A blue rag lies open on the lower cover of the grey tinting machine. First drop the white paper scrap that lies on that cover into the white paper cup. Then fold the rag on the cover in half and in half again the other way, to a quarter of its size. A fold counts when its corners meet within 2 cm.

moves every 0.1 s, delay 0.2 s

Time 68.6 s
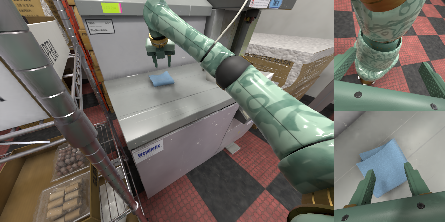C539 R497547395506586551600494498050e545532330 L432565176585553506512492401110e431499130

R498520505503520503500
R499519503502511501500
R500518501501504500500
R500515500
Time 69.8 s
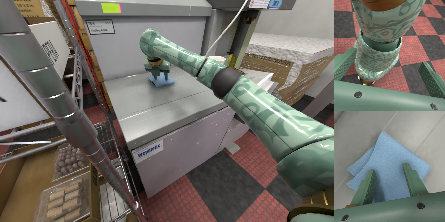C539 R495565397509584554599500483046e547540331 L431565176585553506512492401110e430499130

R497500493499475500500
R497501493499475500500
R497500493500475501500
R496500493500475501500
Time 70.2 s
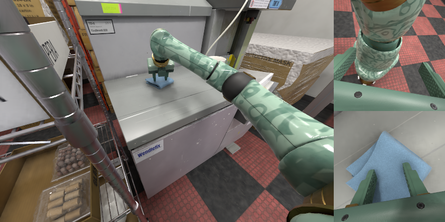C539 R493564395492584554599499515046e556544331 L431565176585553506512492401110e430499130

R497500493499475500500
R497501493499476500500
R497501493499475500500
R497501493500475500500
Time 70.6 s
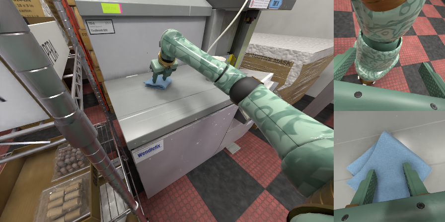C539 R491564392471584546585500553046e562547331 L431565176585553506512492401110e430499130

R497500493500476500500
R498500494500479500500
R498499495499484500500
R499493497499491500500
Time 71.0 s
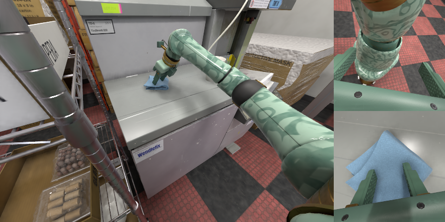C539 R490564389456584533560500580046e565549331 L431565176585553506512492401110e430499130

R500485498
R500479495501504499500
R499476492502509497500
R499480487503518494500
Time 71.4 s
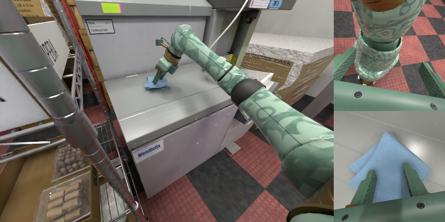C539 R490562387452584525548501588046e564548331 L432565176585553506512492401110e431499130

R498486482504526493500
R498489479505529492500
R499490477505529492500
R499490476504530491500
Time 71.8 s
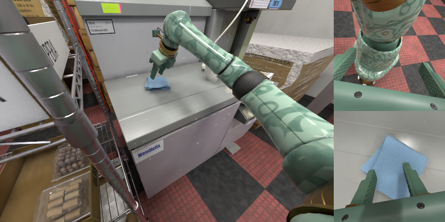C539 R489554382466586539567493574046e563541331 L432565176585553506512492401110e431499130

R499490476504529492500
R500490479504525493500
R501492484503520494500
R501495491501512496500
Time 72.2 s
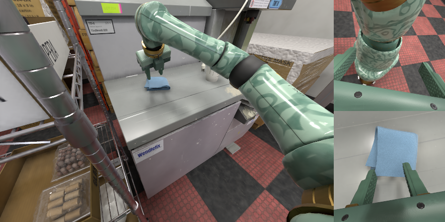C539 R488550372496585552590480539046e555530330 L432565176585553506512492401110e431499130

hold
hold
hold
R496504507500501501497
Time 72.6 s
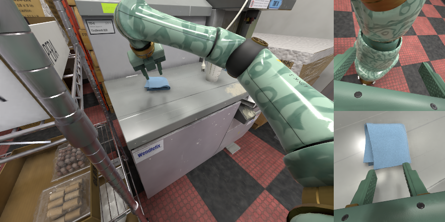C539 R488548368511584554594474521046e550522329 L432565176585553506512492401110e431499130

R490509515500502502494
R484515523499503502500
R482517527500503503497
R482519527500504503500
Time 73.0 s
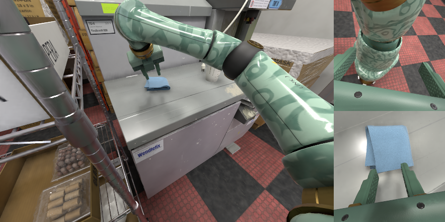C539 R487549370511584553595475520040e547524329 L431565176585553506512492401110e430499130

R485520523500503503500
R490520514
R496518506501500501500
R499514502
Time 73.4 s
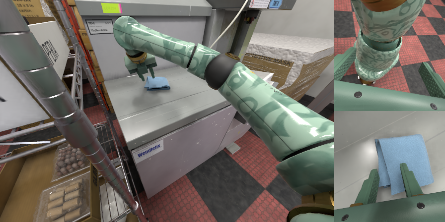C539 R479558382511585551597479514037e537531328 L432565176584553506512492401110e431499130

R501511500501500500494
R502506500
R503501500500500500495
R504498500499500504500
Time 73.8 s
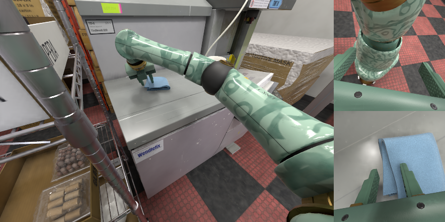C539 R478565384511585552597479514031e536535328 L432565176585553506512492401110e431499130

R504497500499500509492
R505498500499500509500
R504499500499500505491
R503499500499500502500
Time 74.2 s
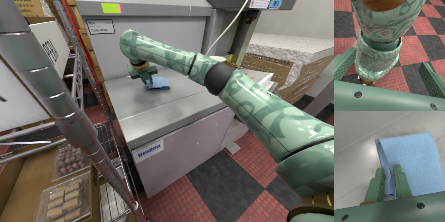C539 R480565384506586551598485514018e540536329 L431565176585553506512492401110e431499130

R502499500499500501495
R503499500500500500500
R503500500
hold
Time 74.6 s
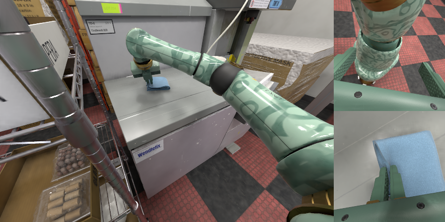C539 R481564384502586550599490514005e543536330 L432565176585553506512492401110e431499130

R501499500
R502495500
R503490500
R505485500
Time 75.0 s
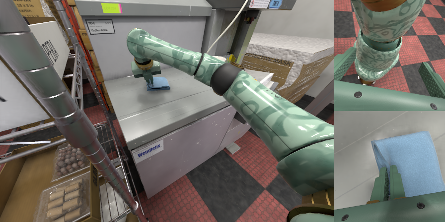C539 R481565384502586551598490514005e544536330 L432565176585553506512492401110e431499130

R506483500
R506485500
R505489501
R503494500500500499500
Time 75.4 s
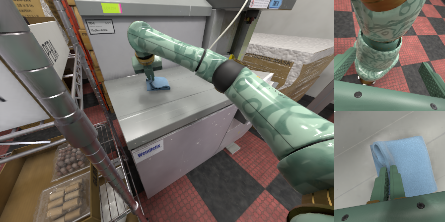C539 R483559384502586551598490514005e545534330 L432565176585553506512492401110e431499130

R502497500
hold
hold
R499504499500500504500
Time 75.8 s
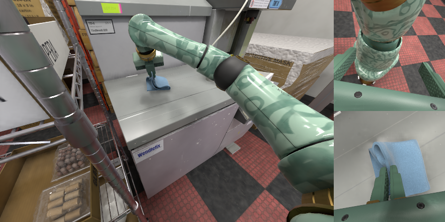C539 R485556385503586551598489514005e545532330 L432565176585553506512492401110e431499130

R497509499499500507500e510505502
R496513499498500510500
R495514499498500512500
R495513498498500512500
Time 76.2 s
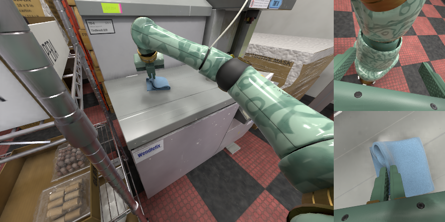C539 R484559385497587550599495514005e547533330 L432565176585553506512492401110e431499130

R496511498498499510510
R497505499498499513508
R497501499497500516505
R497499499498500514500
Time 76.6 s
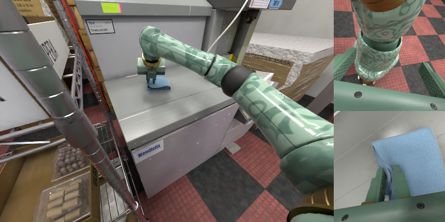C539 R482563384485586548599509514015e553538331 L432565176585553506512492401110e431499130

R496498499499500509500
R497499500499500505500
hold
hold
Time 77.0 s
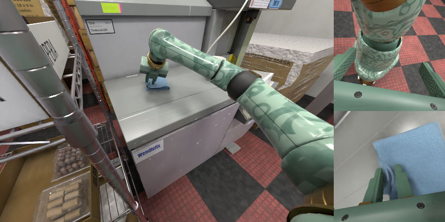C539 R480563384469583546595528513020e559542331 L432565176585553506512492401110e431499130

hold
R502500500501500498493
R503500500501500496490
R503500499501500494495
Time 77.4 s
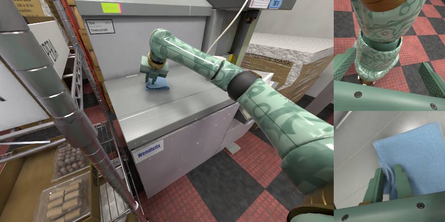C539 R480563384468583546595529513019e559543331 L432565176585553506512492401110e431499130

R503500500501500494495
R503499500501500494500
R502500500501500495500
R501500500500500497500
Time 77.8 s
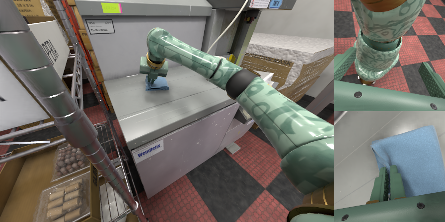C539 R482564384475585547597521514006e557541331 L432565176585553506512492401110e431499130

R501499500
R502494500500500499490
R504488500
R506483500501500498500
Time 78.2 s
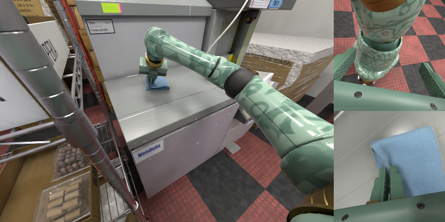C539 R482563384478586547597518514005e556540331 L432565176585553506512492401110e431499130

R509481501
R509482501500500497500
R509486501
R505493500
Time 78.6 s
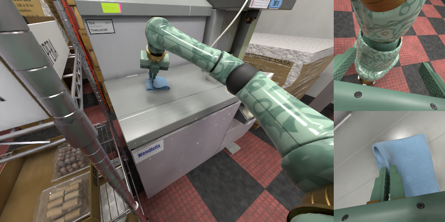C539 R485557385479585548598516514005e556537331 L432565176585553506512492401110e431499130

R502497500
R500499500501500499500
hold
hold
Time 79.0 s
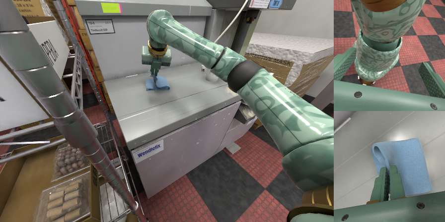C539 R486554385481586547598514514005e556535331 L432565176585553506512492401110e431499130

R507494501500501498500
R514488502500501496500
R523484503501500494500
R529484504501500492500
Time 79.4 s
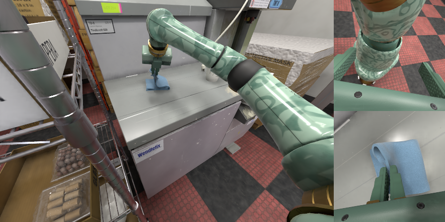C539 R488553385483586548598512514005e556534331 L432565176585553506512492401110e431499130

R533488505501500491500
R535494505501500490500
R535502505501500490500
R533508505501500490500
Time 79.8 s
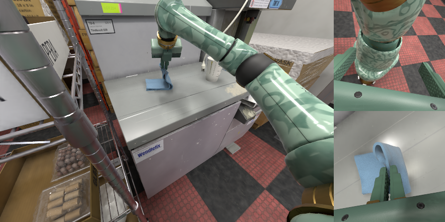C539 R500547387492587549599501514005e561531330 L432565176585553506512492401110e431499130

R530515505501501491500
R527520504501501493500
R521524503501500494500
R515524502
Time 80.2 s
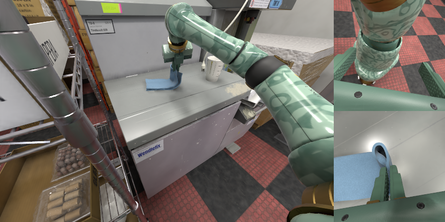C539 R514552389503586551598488514005e568532330 L432565176585553506512492401110e431499130

R508519501500500497500
R504513500
R502506499
hold
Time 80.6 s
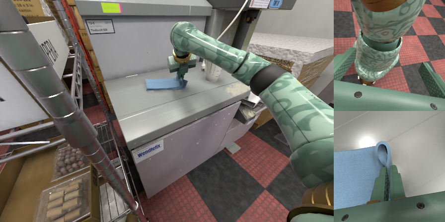C539 R519560390507586551598483514005e574537329 L432565176585553506512492401110e431499130

hold
hold
R503499500500500500513
R507499501500500500531
R509500501
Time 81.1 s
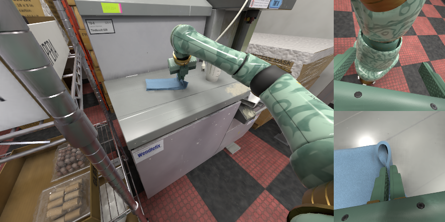C539 R519562390508586551598483514005e574538329 L432565176585553506512492401110e431499130

R509499501500500500535
R506491500
R503483499500500500506
R499475497
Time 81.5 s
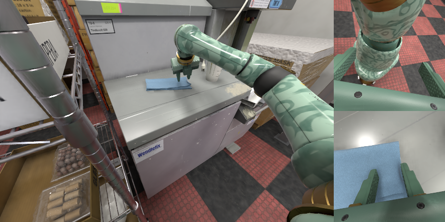C539 R523562390508586551598483514040e577538329 L432565176585553506512492401110e431499130

R495471493500500501505
R485473482500500504500
R475477471499500507506
R469481465499500508500
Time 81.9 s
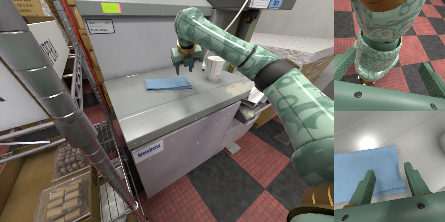C539 R522551388506586551598484514051e575534329 L432565176585553506512492401110e431499130

R469484464499500508503
R474487469499500507500
R479490476498500506500
R488495486
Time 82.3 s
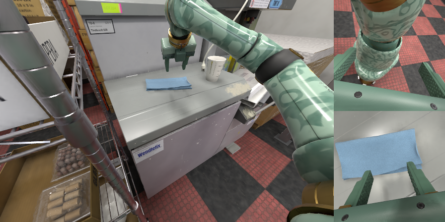C539 R510544376498586551599494514060e573528328 L432565176585553506512492401110e431499130

R496498495
R500500499500500501500
hold
hold
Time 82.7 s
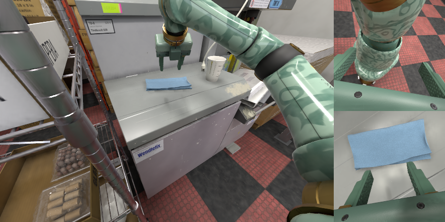C539 R505542370493587549599500514060e571525328 L432565176585553506512492401110e431499130

R490505502500500499494
R480512505500500499484
R469518508500500498500
R463520509501500498489
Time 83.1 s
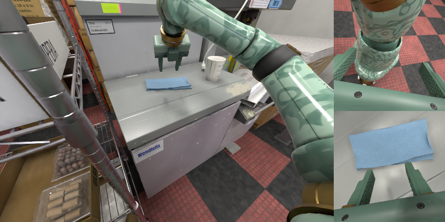C539 R502544370493587549599500514044e570525329 L431565176584553506512492401110e430499130

R460522510501500498500e460508503
R461523510501500498494e461509501
R468522508e467510500
R476521505501500499500
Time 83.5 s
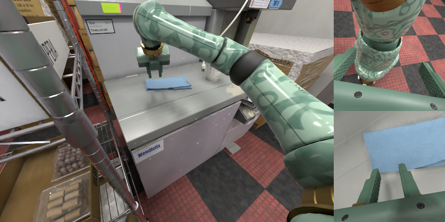C539 R487552375497587549599496513027e555529330 L432565176585553506512492401110e431499130

R487518503
R495517501
R499514500
R501511500501500501493
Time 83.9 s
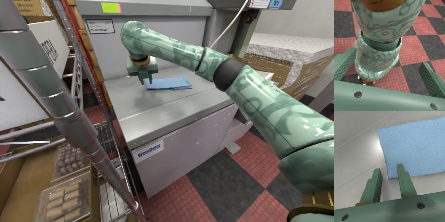C539 R478561377498587549599495513027e545533330 L432565176585553506512492401110e431499130

R502505500
R504501500500500500494
R504499500
R504499500500500500495
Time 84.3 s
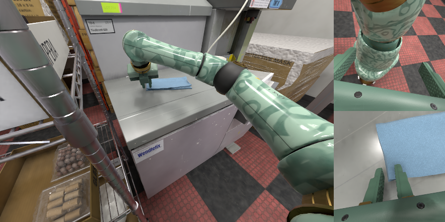C539 R478565377498586550599495513013e546536330 L432565176585553506512492401110e431499130

R504500500
R504500500500500500495
R503499500
R503499500
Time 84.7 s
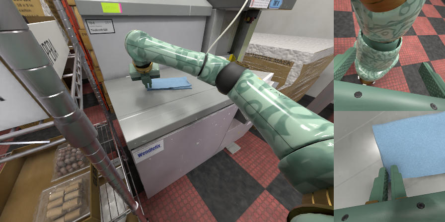C539 R480565377498586550599495513001e547536331 L432565176585553506512492401110e431499130

hold
hold
R500496499
R499492499
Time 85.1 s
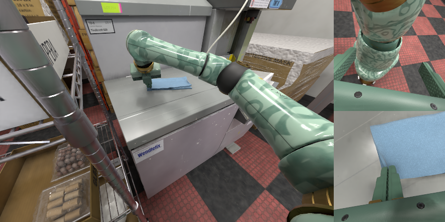C539 R481565377498586550599495513001e548536331 L432565176585553506512492401110e431499130

R499490499
R499490500
R499493500
hold
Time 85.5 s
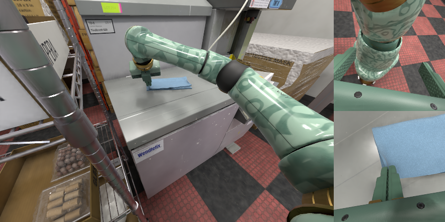C539 R480562377498587550599495513001e548534331 L432565176585553506512492401110e431499130

hold
hold
R498500498500501501500
R495500498500502502500
R492500497500502502500
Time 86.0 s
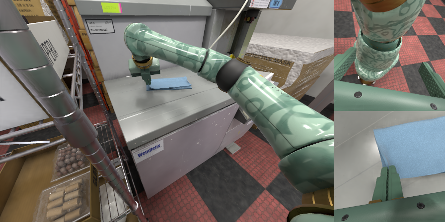C539 R480561377498587550599495513001e547534330 L432565176585553506512492401110e431499130

R491500497499503503500
R492500497500503503500
R494500497500502502500
R497500498
